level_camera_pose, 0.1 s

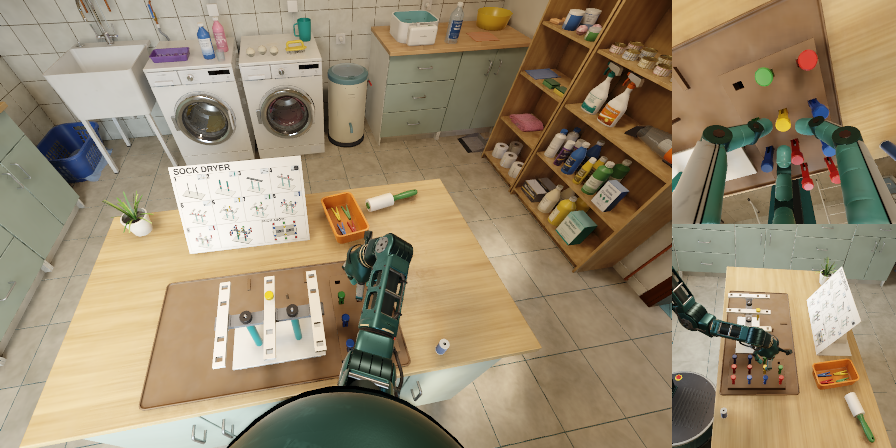R 71 765 435, 0 100 1, 76 0 -65, 32, tips 0 -25 152, 21 12 153, -21 12 153. Base. Head 5 49. Camera 1735, 0 75 66, 100 0 0
R518691359500600501576500435032t500500500i500500500m500500500 B500500500 E500500

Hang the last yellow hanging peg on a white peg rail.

R518694358500600501576500435032i499500499m500500499
